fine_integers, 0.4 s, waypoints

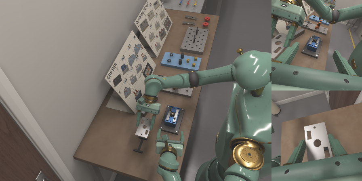R 504 98 149, 1 68 -73, 100 -1 1, 59. L 366 129 194, 17 -92 -34, -98 -18 -1, 90. Base. Camera 244 732 1219, 27 -59 -76, -94 -33 -7
50354,9777,14869,-17872,-17782,-7132,5901,36593,12895,19409,16125,-13524,11366,8957,0,0,0

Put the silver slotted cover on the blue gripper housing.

42554,-2911,15874,-17873,-17780,-7126,4905,36579,12865,19402,16134,-13531,11365,8957,-4,5,3
